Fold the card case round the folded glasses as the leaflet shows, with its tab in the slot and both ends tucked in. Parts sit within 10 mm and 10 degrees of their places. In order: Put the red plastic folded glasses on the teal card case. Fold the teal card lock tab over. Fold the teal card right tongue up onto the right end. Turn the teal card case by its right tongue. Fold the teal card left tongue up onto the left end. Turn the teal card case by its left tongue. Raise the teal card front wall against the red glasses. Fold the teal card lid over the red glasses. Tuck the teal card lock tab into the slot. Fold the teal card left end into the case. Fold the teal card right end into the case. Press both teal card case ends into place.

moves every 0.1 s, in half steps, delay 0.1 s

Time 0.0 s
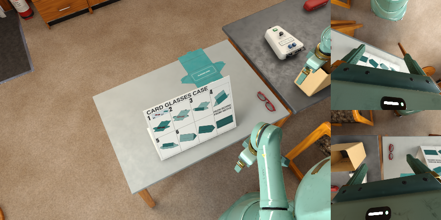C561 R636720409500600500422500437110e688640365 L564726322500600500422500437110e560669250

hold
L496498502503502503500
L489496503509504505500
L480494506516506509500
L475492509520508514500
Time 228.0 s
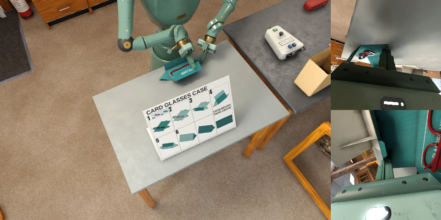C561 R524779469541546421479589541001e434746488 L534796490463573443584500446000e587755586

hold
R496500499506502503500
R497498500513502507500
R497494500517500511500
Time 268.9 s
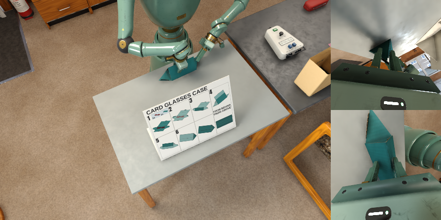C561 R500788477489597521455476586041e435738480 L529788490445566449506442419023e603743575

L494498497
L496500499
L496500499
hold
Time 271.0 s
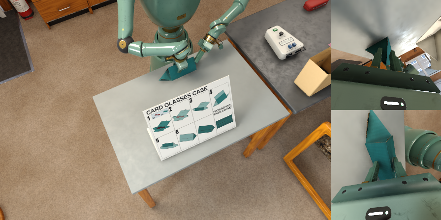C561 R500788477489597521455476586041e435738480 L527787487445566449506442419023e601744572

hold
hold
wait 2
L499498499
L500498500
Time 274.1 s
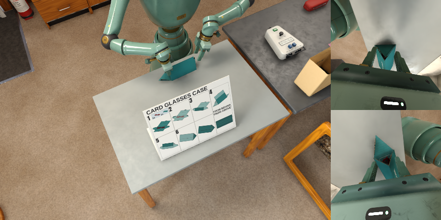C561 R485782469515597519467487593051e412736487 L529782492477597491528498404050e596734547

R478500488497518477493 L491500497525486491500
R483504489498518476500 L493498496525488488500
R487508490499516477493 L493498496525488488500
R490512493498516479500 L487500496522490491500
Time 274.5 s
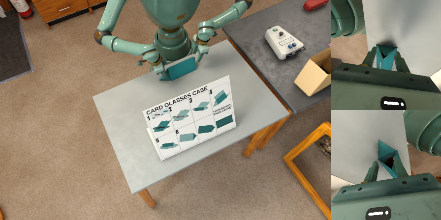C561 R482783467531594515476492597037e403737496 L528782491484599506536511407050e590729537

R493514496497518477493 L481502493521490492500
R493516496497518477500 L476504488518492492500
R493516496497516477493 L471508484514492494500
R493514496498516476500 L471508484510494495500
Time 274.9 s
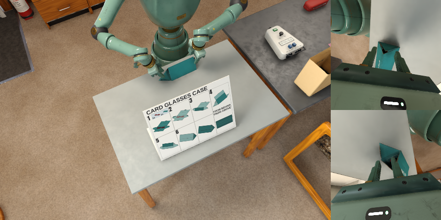C561 R480786465548587508488497599023e397739506 L523784488488598519543522412050e580726529

R493514496498518476500 L471508487507496498500
R494516494498518479500e496520557 L473506488
R493514493498516479500 L476506488500500500500
R494510494497514483500 L481506491
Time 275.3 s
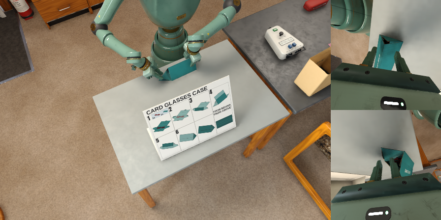C561 R478790464563578500500500600023e396742518 L517785485489597522545525414050e572725526

R494508497498510490500 L487504493
R497502500500504494500
hold
R501500501
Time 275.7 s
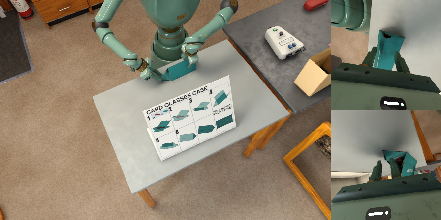C561 R478791463567574497505500600023e395743521 L515786484489597522545524414050e570725526

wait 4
R499498501
hold
hold
hold
R503500500 L499500501500500500493
R506504500 L497502500
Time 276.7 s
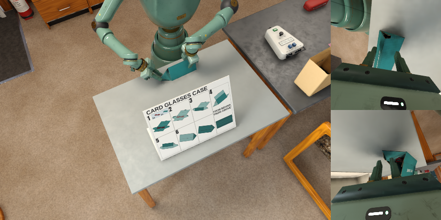C561 R478791464567574497505500600023e396743521 L515786484489597522545524414050e570725526

R507506498 L497504500
R508506497 L499504501500500500497
R508508497 L499504501
R508508500 L499506501
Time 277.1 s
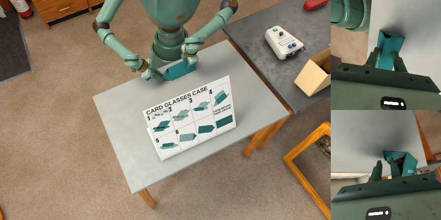C561 R479792463567574497505500600023e397744521 L515787485489597522545525414040e569726526

R508506500 L499506501
R508506497 L499504501
R506506497 L499506501
R504506498 L499506501
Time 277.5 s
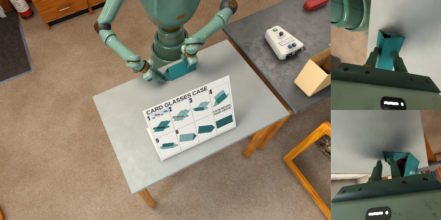C561 R481794462567574497505500600023e399746520 L515788485489597522545524414041e569726526

R506506500 L499508501
R506504500
R503504500 L499508501
L499510501
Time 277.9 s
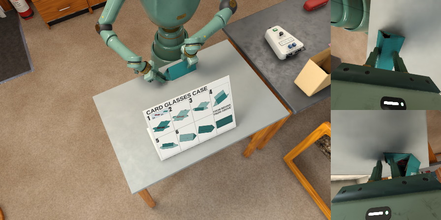C561 R482795462567574497505500600023e400746520 L514788484489597522545524414041e569726526

R501500499
hold
R500500500
L500508503
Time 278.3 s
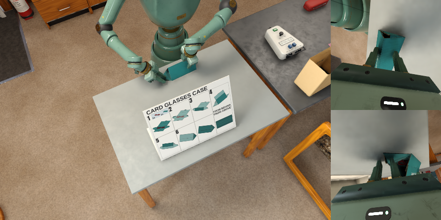C561 R482795462567574497505500600023e400747520 L514788484489597522545524414041e568726526

hold
R500500500500500500478
hold
hold
hold
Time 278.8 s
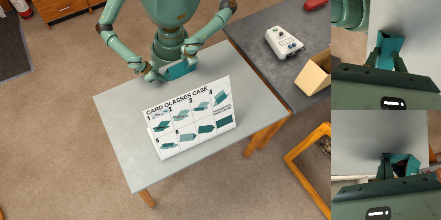C561 R482795463567574497504500600000e400747520 L514788484489597521545524414042e569726526

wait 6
R500498497
hold
hold
R500498497496502504500
R500496497495502509500
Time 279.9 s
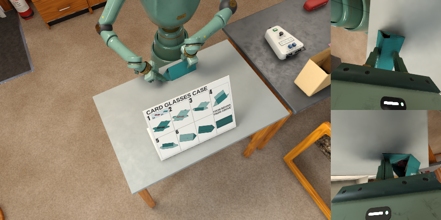C561 R482795462565576496504501600000e400746519 L514788484489597521545524414042e569726526

R501494499492502514500
R501492499491502519500
R501492499489502520500
R503492500488502519500e508506497
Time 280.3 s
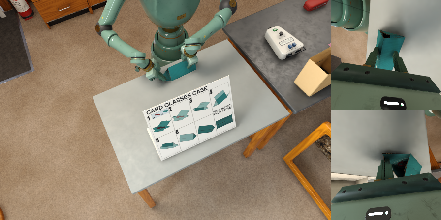C561 R483794463554584491504509600000e400746518 L514788484489597521545524414042e569726526

R503494500488500519500
R503494500489500520500
R503494500489502520500
R504494501491502519500
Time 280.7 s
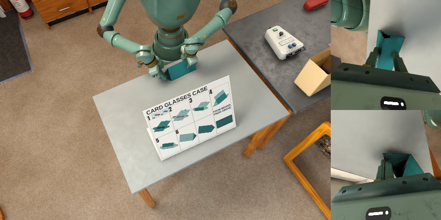C561 R483793463542589484502516599000e403747516 L514788484489597521545524414042e569726526

R504494501491500519500
R504492501488500519500
R504492501488500519500e525514499
R504492501489500517500
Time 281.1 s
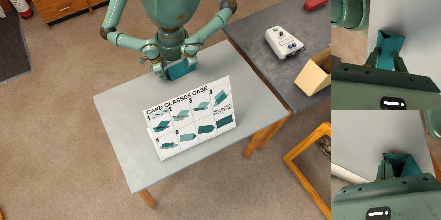C561 R484791463528593477499524597000e408750514 L514788484489597521545524414042e569726526

R506494500489502517500
R506494500489502520500
R507494501489500520500
R507494501489500517500
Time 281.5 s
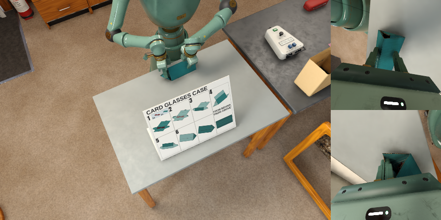C561 R485790464512594469494532595000e415753513 L514788484489597521545524414042e569726526

R504494501492500512500
R504494501495500509500
hold
hold
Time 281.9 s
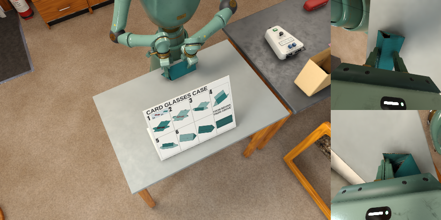C561 R486789464507594466492534594000e418754513 L514788484489597521545524414042e569726526

hold
R500502500501502496500
R500504500503502491500
R499504499505500486500
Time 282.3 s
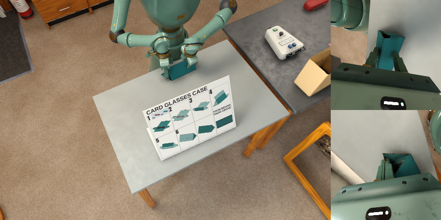C561 R485790464509594468493533594000e417754513 L514788484489597521545524414042e569726526

R497502500508500480500
R496504499509502479500
R496504499509502479500
R496504499509502479500
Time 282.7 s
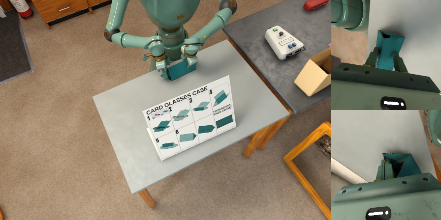C561 R485791464524594475498527596000e409750513 L514788484489597521545524414042e569726526

R496504499511502480500
R497502500507500484500
R497500500504502490522
R500500500501502496500
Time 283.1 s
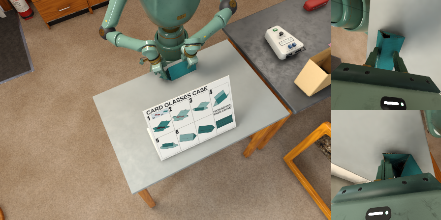C561 R484792463536591481501520598020e405748514 L514788484489597521545524414042e569726526

hold
hold
R497498500
R496496502
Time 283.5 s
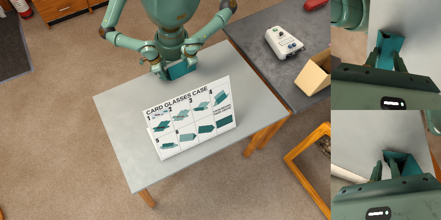C561 R484792463536591480501521598022e404748514 L514788484489597521545524414042e569726526

R493494502
R487490502499496499500
R483486500497492497500
R479484499493484496500
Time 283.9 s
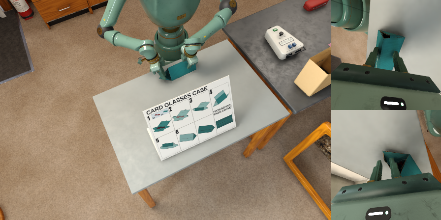C561 R481790464537591480498522598022e401745515 L514788484489597521545524414042e569726526

R477486501491476495500e465474508
R479490496490474493500
R483494495488474492500
R484500493489472495500
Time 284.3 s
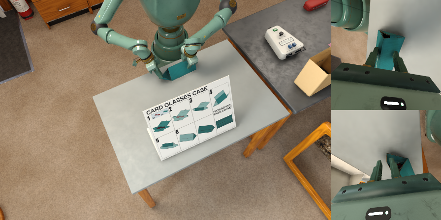C561 R476787463546587481479531593022e394740516 L514788484489597521545524414042e568726526

R487504493489472495500
R488504492488474492500
R486504492488474492500
R486504492490472493500
